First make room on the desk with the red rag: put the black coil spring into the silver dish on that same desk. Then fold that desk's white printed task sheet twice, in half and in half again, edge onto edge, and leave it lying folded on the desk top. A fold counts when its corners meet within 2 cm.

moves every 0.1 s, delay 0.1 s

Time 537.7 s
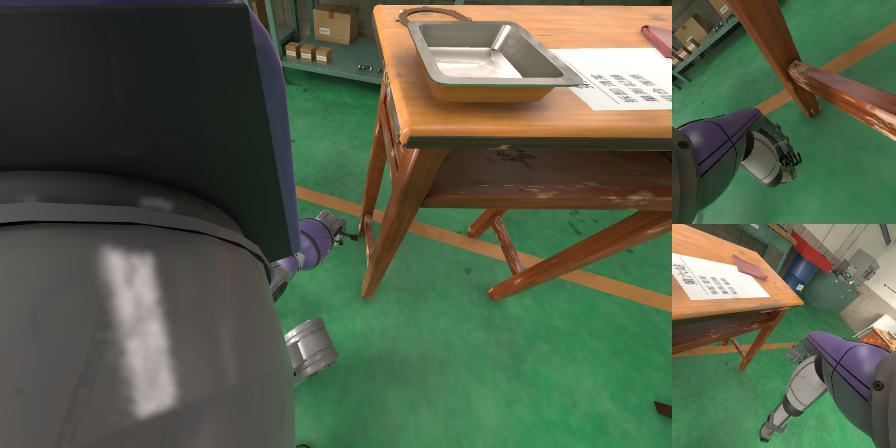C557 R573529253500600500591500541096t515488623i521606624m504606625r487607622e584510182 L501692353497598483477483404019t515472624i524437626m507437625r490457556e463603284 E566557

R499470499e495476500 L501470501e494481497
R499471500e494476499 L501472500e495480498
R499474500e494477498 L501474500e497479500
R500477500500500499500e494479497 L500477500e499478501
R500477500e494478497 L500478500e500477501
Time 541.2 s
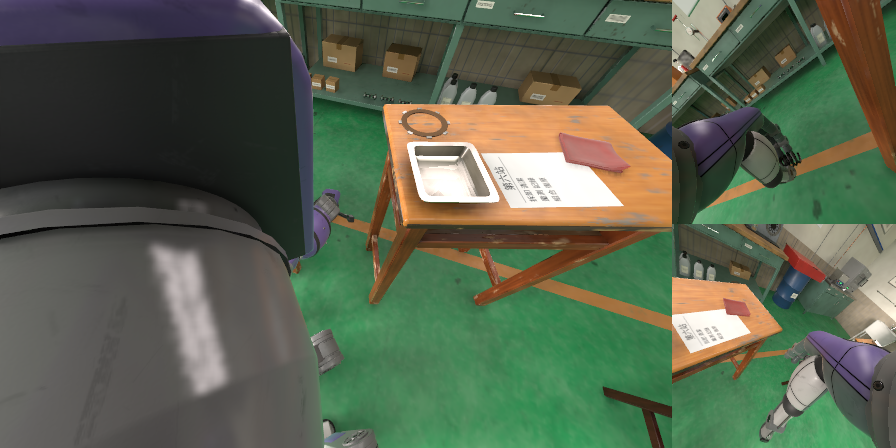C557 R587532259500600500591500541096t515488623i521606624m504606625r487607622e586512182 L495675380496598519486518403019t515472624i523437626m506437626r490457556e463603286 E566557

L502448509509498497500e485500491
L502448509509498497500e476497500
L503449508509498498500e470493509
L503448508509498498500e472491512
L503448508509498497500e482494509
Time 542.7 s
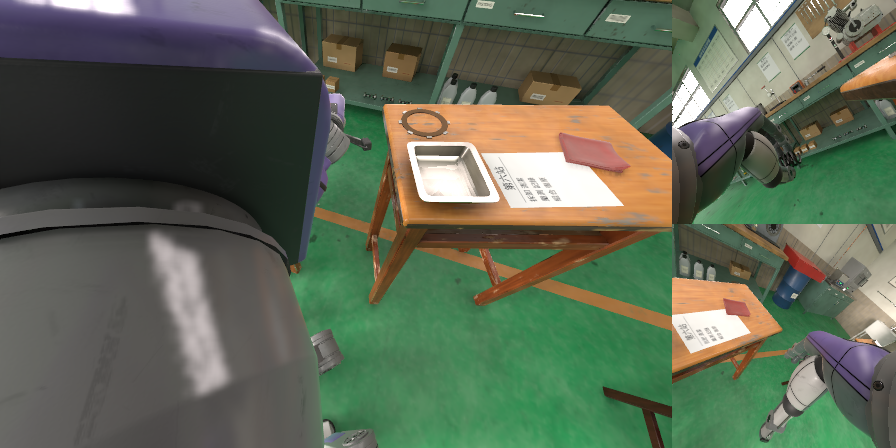C557 R587532259500600500591500541096t515488623i521606624m504606625r487607622e586512182 L499592395504578563501563422019t515472624i524438626m507437626r490457556e450599293 E566557

L503449509509498497500
L503448509509498497500
L503448509509498498500
L503449509509498498500e510490526
L503449509510498498500e510488527
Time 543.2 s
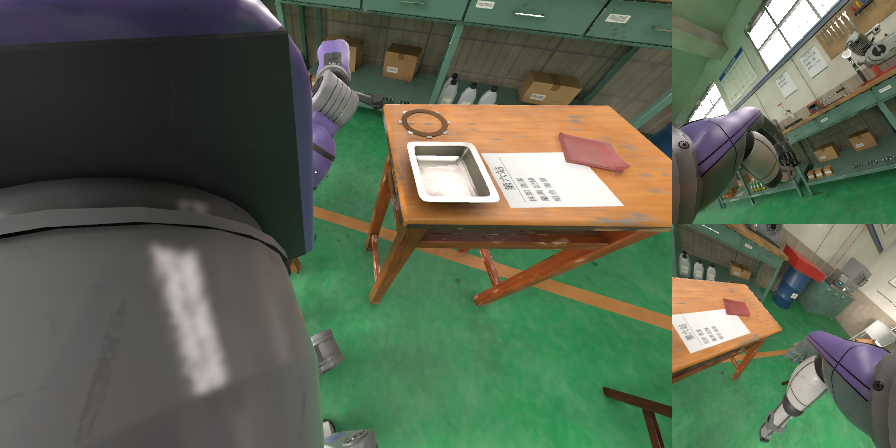C557 R587532259500600500591500541096t515488623i521606624m504606625r487607622e586512182 L501565400505566575507574433019t515472624i524438626m507437626r490457556e456597304 E566557

L504448509510498497500e512487528
L506449509509498497500
L510451510509498498500
L515451512508498499500
L521452513505498502500
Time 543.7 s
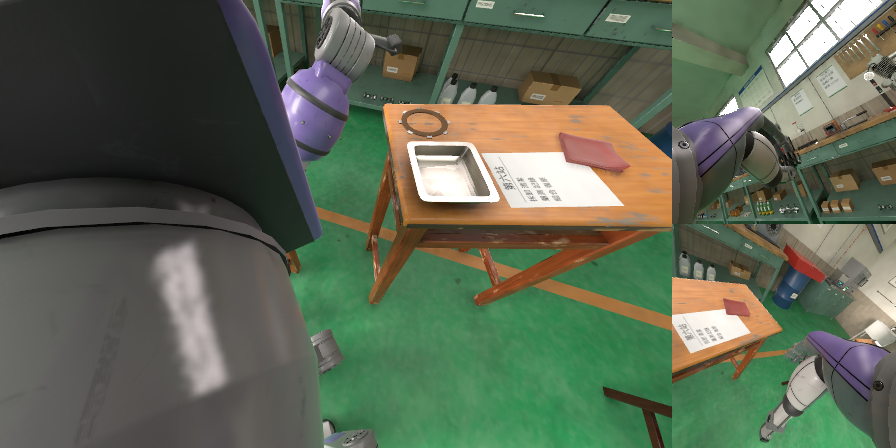C557 R587532259500600500591500541096t515488623i521606624m504606625r487607622e586512182 L505538406504553585513584447019t515472624i524438626m507437626r490457556e464590318 E566557

L526454513502498504500e526466537
L530457514500498506500e527461535
L532460514500498506500
L534460514500498506500
L535462514499498506500
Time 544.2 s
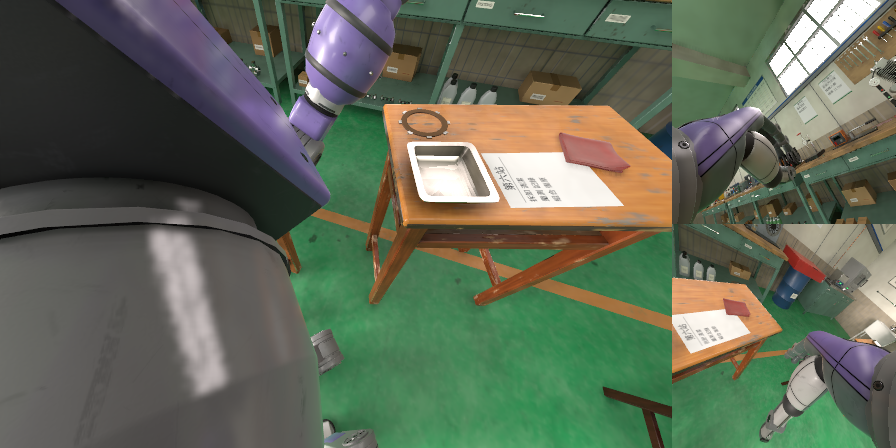C557 R587532259500600500591500541096t515488623i521606624m504606625r487607622e586512182 L519516413496551586508586449019t515472624i524438626m507437626r490457556e478572336 E566557

L536461515499498506500
L535463515500499506500
L535464514500499505500
L531468512500499505500
L527472510500499504500
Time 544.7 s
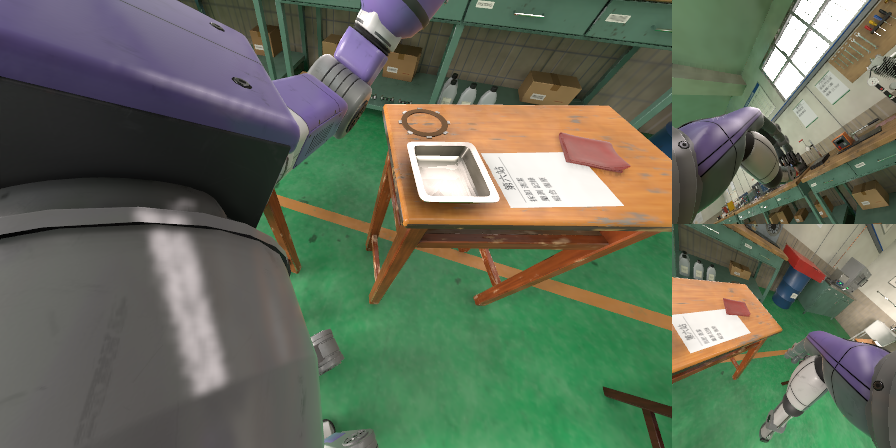C557 R587532259500600500591500541096t515488623i521606624m504606625r487607622e586512182 L536496421486552584502585448019t514472624i524438626m507437626r490457556e498551342 E566557

L520481507500500503500
L511491503
Lt503480494m499510495
L502500500501501500500
hold
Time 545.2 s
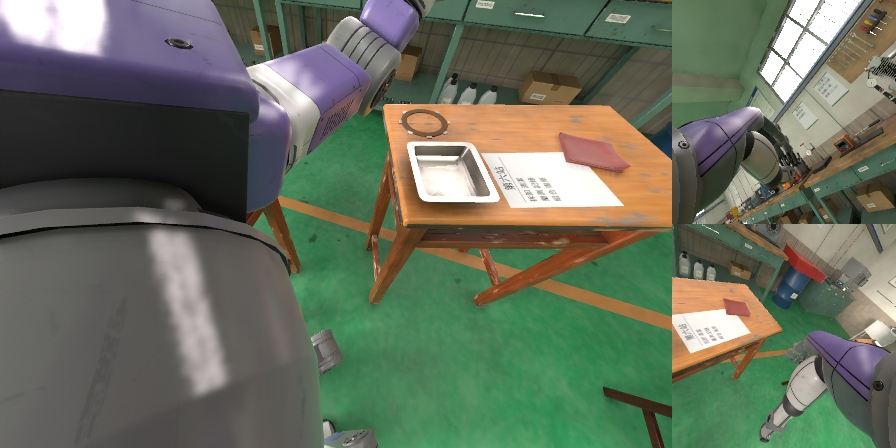C557 R587532259500600500591500541096t515488623i521606624m504606625r487607622e586512182 L542489423484551584499585448019t515472624i524438626m506437625r490457556e506540341 E566557

hold
Le496498503
Le487494508
Le480490511
Le478486512
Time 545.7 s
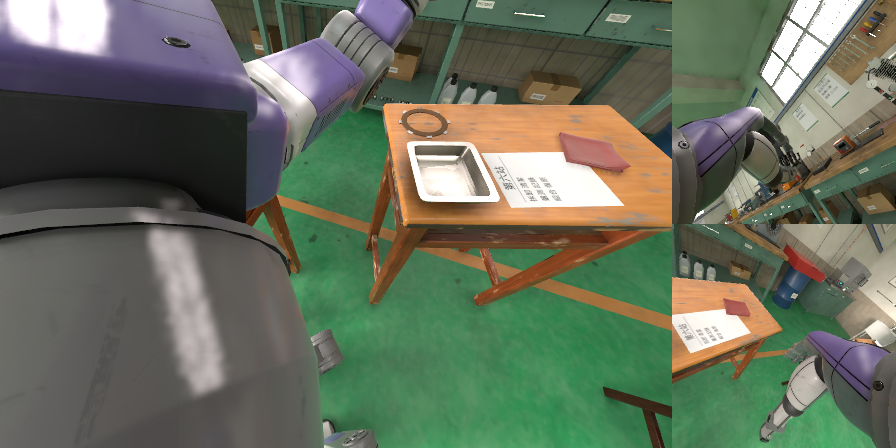C557 R587532259500600500591500541096t515488623i521606624m504606625r487607622e586512182 L542489423484551585499586448019t515472624i524438626m506438625r490457556e504539342 E566557

Le478484511
Le480484509
Le482482508
Le483481507
Le485483505
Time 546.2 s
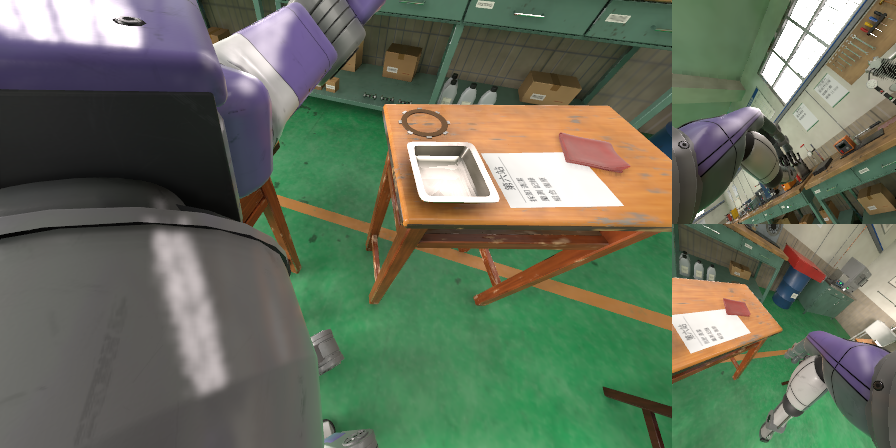C557 R587532259500600500591500541096t515488623i521606624m504606625r487607622e586512182 L542489423484551585499586448019t515472624i524438626m506438625r490457556e493532347 E566557

Le486483504
Le487483503
Le487483502
Le488483501
Le493485501
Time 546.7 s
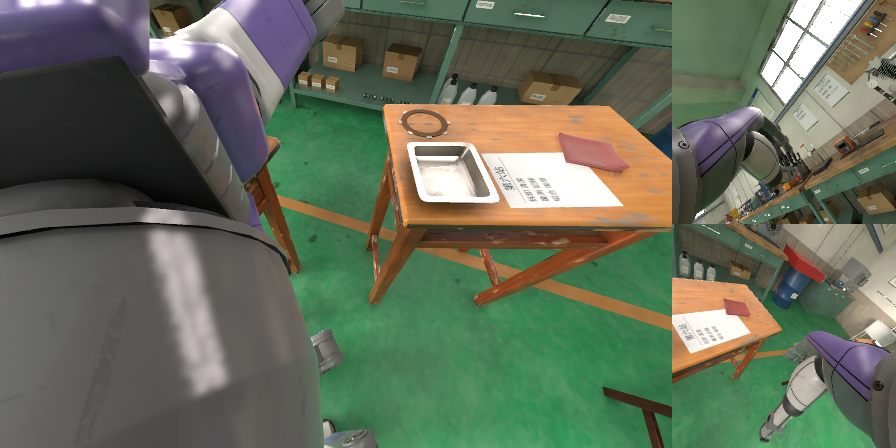C557 R587532259500600500591500541096t515488623i521606624m504606625r487607622e586512182 L542490423484551585499586449019t515472624i524438626m506438625r490457556e486523349 E566557

hold
hold
hold
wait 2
L500500500 E492497
E469488
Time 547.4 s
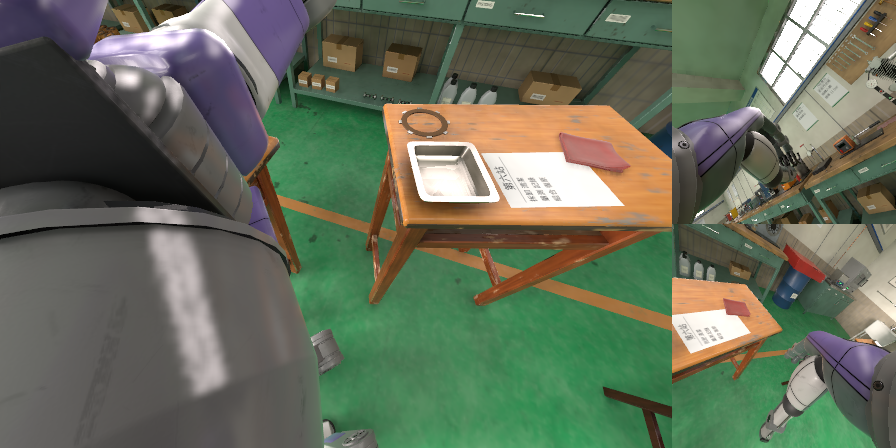C557 R587532259500600500591500541096t515488623i521606624m504606625r487607622e586512182 L542489423484551585499586448019t515472624i524438626m506438625r490457556e484519349 E566557

L499500500 E435475
E402462
E382454
E380453
Lm500509497 E398460
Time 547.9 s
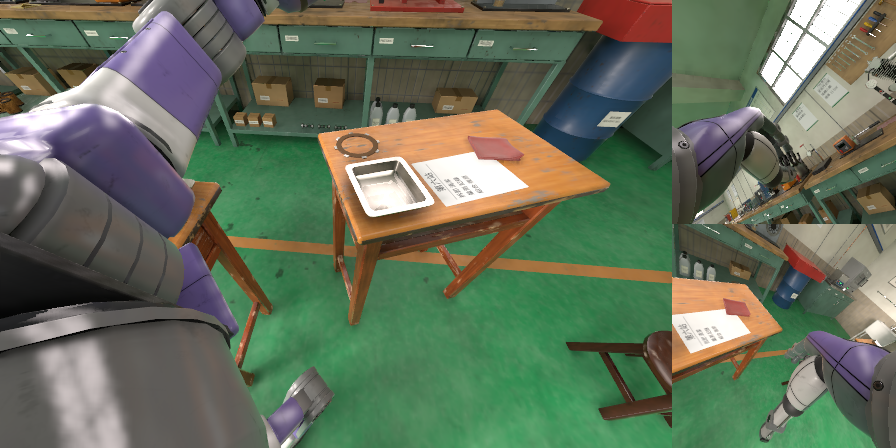C550 R574534285500600500573500568096t515488623i521606624m504606625r487607622e598515212 L478492425457551575516586451019t515472624i524438626m506438625r490457556e447521337 E547550

E431473
hold
hold
hold
hold
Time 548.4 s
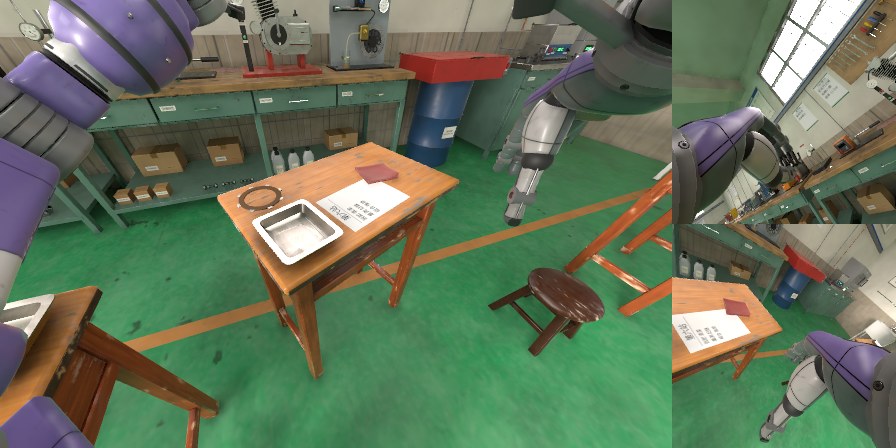C541 R549537307500600500544500590096t515488623i521606624m504606625r487607622e598518248 L409495404433551555532586459019t515472624i524438626m507437626r490457556e412524310 E526542

hold
hold
L507506494497504499500
L514512487493509499500
L519516481491513499500
L521519479490514499500
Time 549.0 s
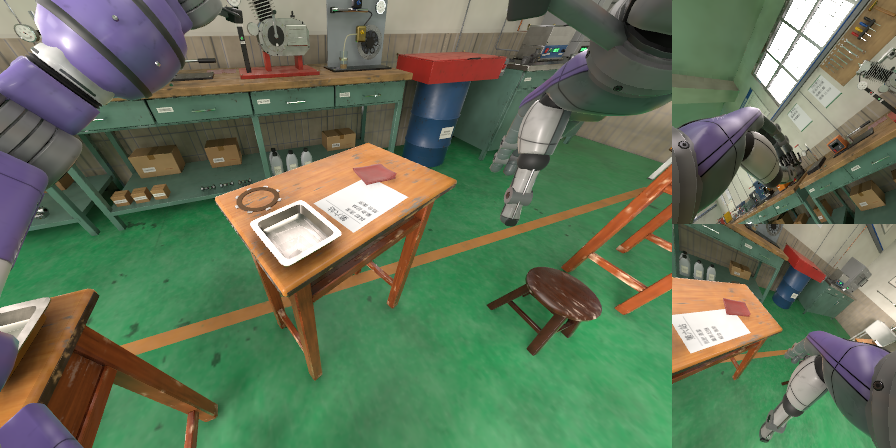C541 R549537307500600500543500590096t515488623i521606624m504606625r487607622e598518248 L411497401437554556530583454019t515472624i524438626m507437626r490457556e409525308 E525542

L523520479489515498500
L524521479488516498500
L524521479488516498500
L524522478488516498500
L524521478488516498500e486498487
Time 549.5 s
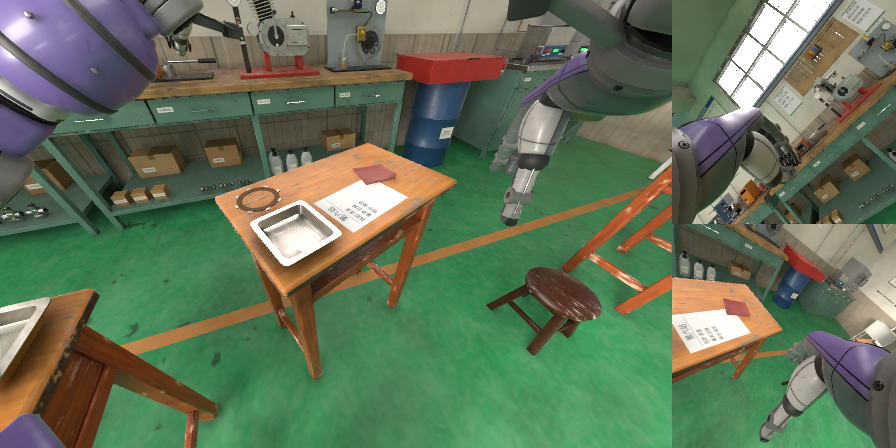C541 R549537307500600500543500590096t515488623i521606624m504606625r487607622e598518248 L424508390454566560516572433019t515472624i524438626m507437626r490457556e399528301 E525542

L523520479488516498500
L523520480488515498500
L524522479488516498500
L524521479488516498500
L524520479488516498500
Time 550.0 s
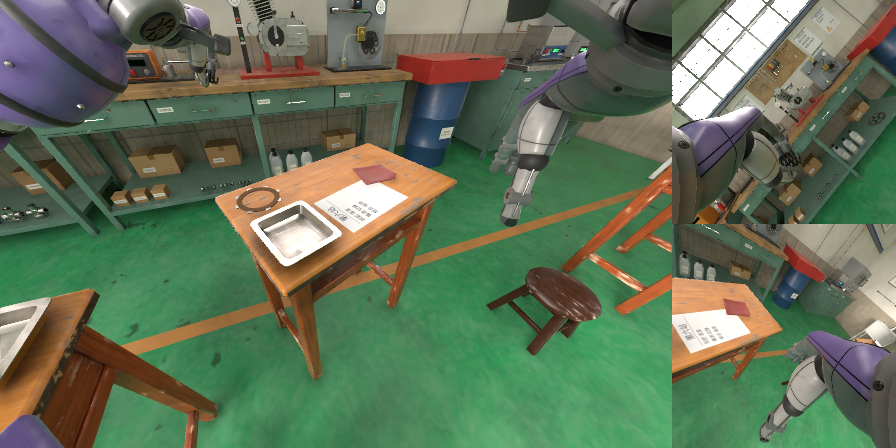C541 R549537307500600500543500590096t515488623i521606624m504606625r487607622e598518248 L437519379472579555497557418019t515472624i524438626m507437626r490457556e393528294 E525542

L524520480488516498500
L524521480488516498500
L523521480489515498500
L524521480489516498500
L524520481488516498500
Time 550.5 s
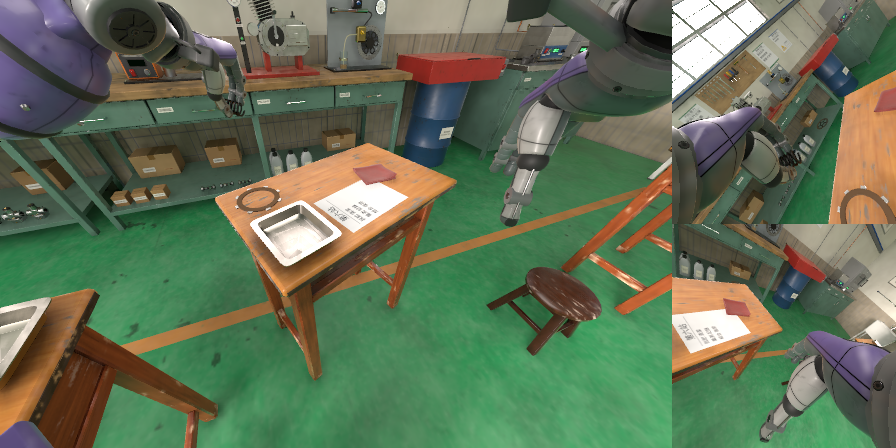C541 R549537307500600500543500590096t515488623i521606624m504606625r487607622e598518248 L450531367489589543474539412019t515472624i524438626m507437626r490457556e390529291 E525542

L524521481488516498500
L524521480489516498500
L524521480489515498500
L523521481489515498500
L523523482488516498500
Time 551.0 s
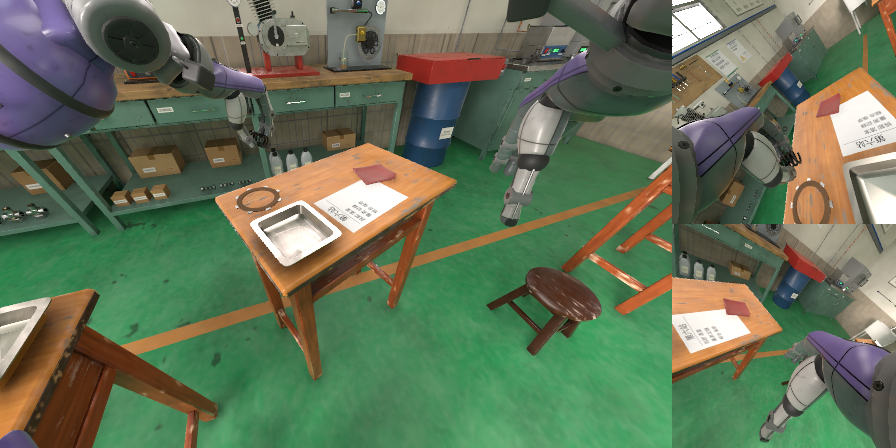C541 R549537307500600500543500590096t515488623i521606624m504606625r487607622e598518248 L463542357501597526450523416019t515472624i524438626m507437626r490457556e389530290 E525542

L520524482489515499500
L517525483490513499500
L516531481494508499500
L514537479497503499500
L511539480
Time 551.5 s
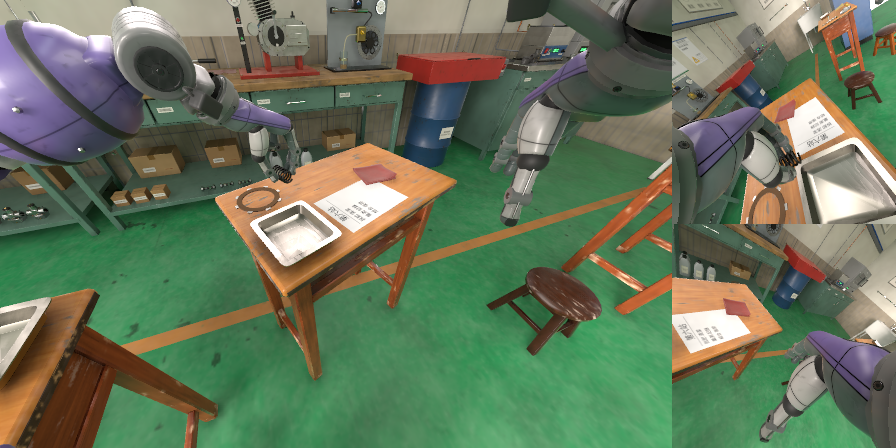C541 R549537307500600500543500590096t515488623i521606624m504606625r487607622e598518248 L474556346507599508432511428019t515472624i524438626m507437626r490457556e390532291 E525542

L508538482
L505531486
L504524489
L502513494
L501505497
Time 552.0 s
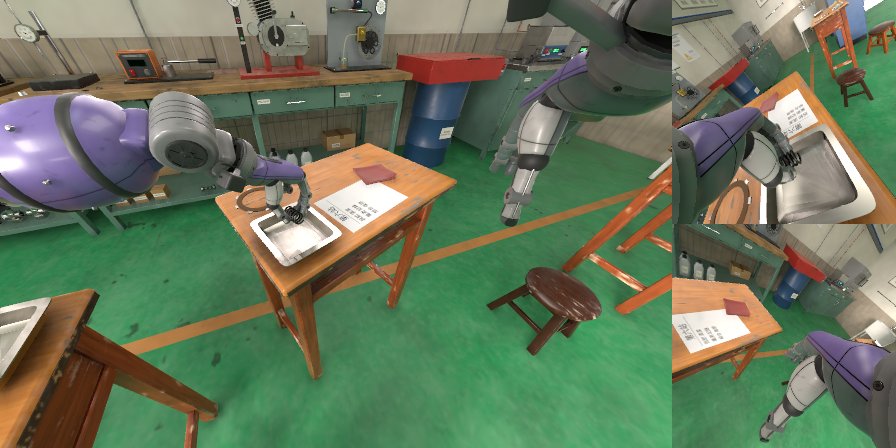C541 R549537307500600500543500590096t515488623i521606624m504606625r487607622e598518248 L478573338507599507432510428019t515472624i524438626m507437626r490457556e388534288 E525542

hold
hold
L499506501
L499511501
L499515501
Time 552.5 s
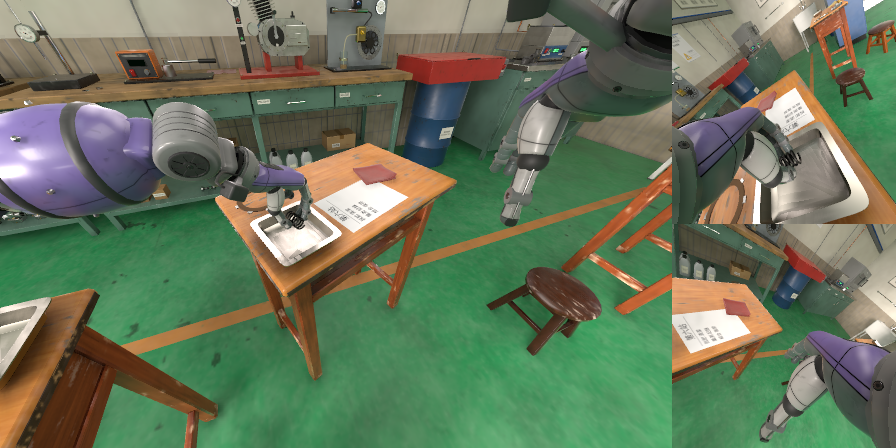C541 R549537307500600500543500590096t515488623i521606624m504606625r487607622e598518248 L478575337508599507432510428019t515472624i524438626m507437626r490457556e387534288 E525542

L500516500
L499514500t502481494m499510495
L499510500
L499506501
hold
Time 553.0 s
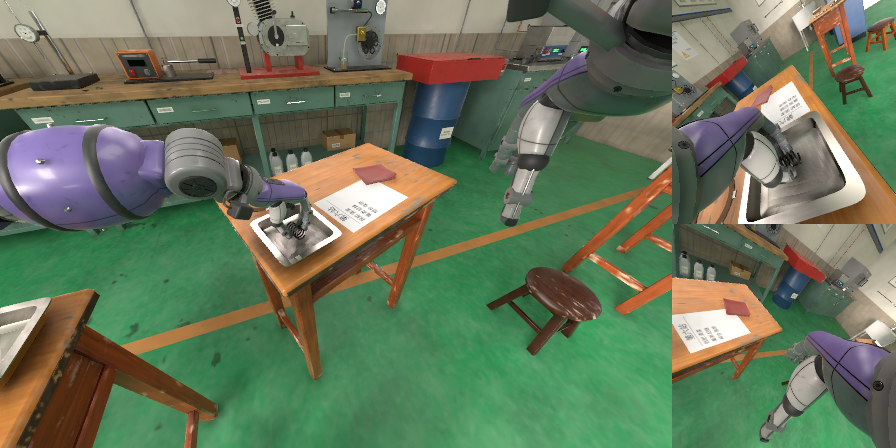C541 R549537307500600500543500590096t515488623i521606624m504606625r487607622e598518248 L477582337507599507432510428019t515472624i524438625m507438625r490457556e387535288 E525542

hold
hold
L500500499
L500502500
L500503500
L500504500
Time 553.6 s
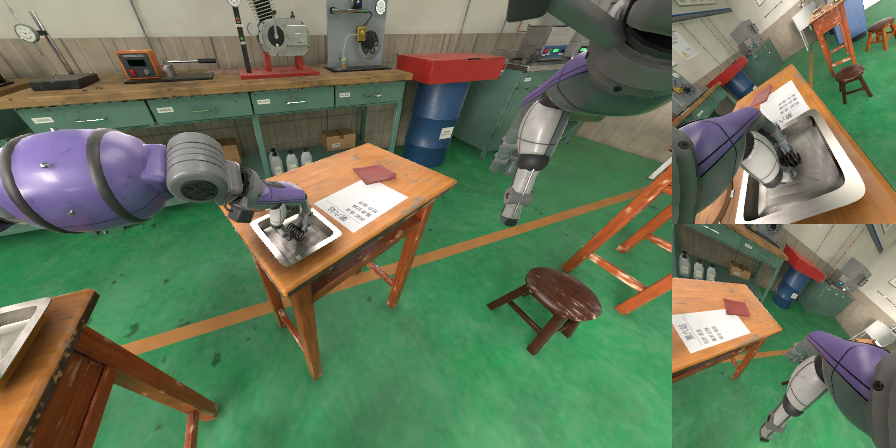C541 R549537307500600500543500590096t515488623i521606624m504606625r487607622e598518248 L477583338508599507432510428019t515472624i524438625m506438625r490457556e387535288 E525542

L500500500
hold
hold
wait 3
Lt502487497i498508498m500506498
Lt500497500i500502500m500501500
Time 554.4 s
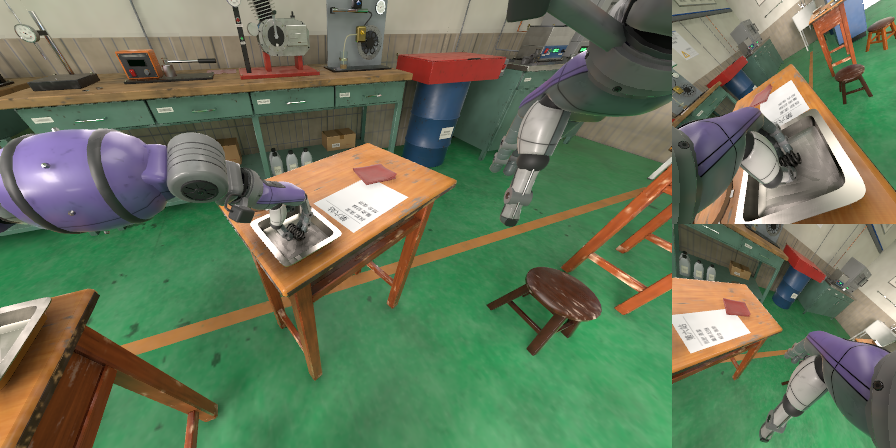C541 R549537307500600500543500590096t515488623i521606624m504606625r487607622e598518248 L477583337508599507432510428019t515472624i524438625m506438625r490457556e387535288 E525542

Lt500501500i500499500m500499500
Lt500501500i500499500m500499500
Lt500501499i500498499m500498499
Lt500502500i500498500m500498500
Lt500506500i500492500m500492500r500501502
